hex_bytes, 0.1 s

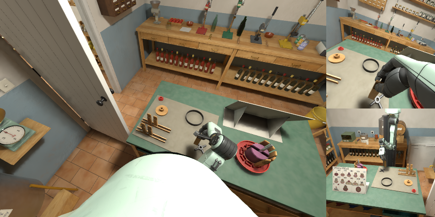R 219 679 313, -24 96 15, 53 1 84, 3, tips 19 45 148, 31 66 150, 7 68 150, -13 51 68. Base. Camera 895, 0 80 60, 100 0 0

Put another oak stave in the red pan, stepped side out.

6A484B79E7F4801838FFF800800800800800800800800800800800800800800800
